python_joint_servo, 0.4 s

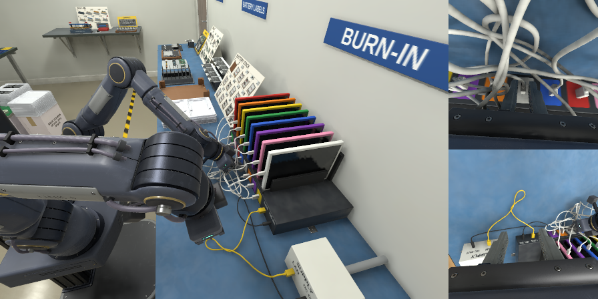R joints 11 9 -4 75 1 82 -23, 465 -352 231, 22 28 -94, -13 96 25, 50. L joints -31 53 -1 83 -80 34 88, 641 -36 35, 71 0 -70, 0 100 0, 17. Torso joints 400. Base. Camera 432 -585 607, 20 74 -64, 97 -24 1
right.servo_j([0.194, 0.162, -0.073, 1.312, 0.010, 1.434, -0.402])
right.gripper.move(0.050)
left.servo_j([-0.538, 0.926, -0.020, 1.455, -1.392, 0.598, 1.539])
left.gripper.move(0.017)
torso.move(0.400)
base.move(0.000, 0.000, 0.000)

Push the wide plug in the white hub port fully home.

left.servo_j([-0.536, 0.932, -0.018, 1.448, -1.387, 0.601, 1.530])
